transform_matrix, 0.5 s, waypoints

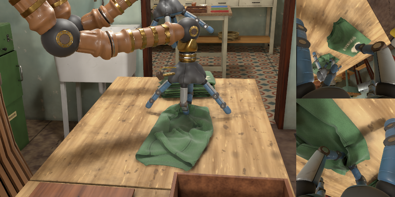R 684 15 13, -1 -3 -100, 24 97 -4, 2, tips 0 -14 169, 139 0 163, 0 7 166, -140 0 163. L 656 289 201, 21 -18 -96, 20 97 -14, 89, tips 0 54 179, 144 0 159, 0 -54 179, -146 0 158. Camera 611 -1205 500, -5 94 -34, 100 4 -3
right matrix: -0.971 0.237 -0.010 0.684 0.237 0.971 -0.035 0.015 0.001 -0.036 -0.999 0.013; gripper: 0.002; thumb: 0.000 -0.014 0.169; index: 0.139 0.000 0.163; middle: 0.000 0.007 0.166; ring: -0.140 0.000 0.163
left matrix: -0.958 0.201 0.206 0.656 0.164 0.969 -0.183 0.289 -0.236 -0.141 -0.961 0.201; gripper: 0.089; thumb: 0.000 0.054 0.179; index: 0.144 0.000 0.159; middle: 0.000 -0.054 0.179; ring: -0.146 0.000 0.158

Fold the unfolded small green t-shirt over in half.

right matrix: -0.971 0.238 -0.009 0.683 0.238 0.971 -0.035 0.008 0.000 -0.036 -0.999 0.012; gripper: 0.000; thumb: 0.000 0.000 0.166; index: 0.124 0.000 0.173; middle: 0.000 -0.009 0.160; ring: -0.125 0.000 0.173
left matrix: -0.958 0.200 0.206 0.656 0.163 0.969 -0.183 0.289 -0.237 -0.142 -0.961 0.201; index: 0.147 0.000 0.157; middle: 0.000 -0.055 0.178; ring: -0.146 0.000 0.157
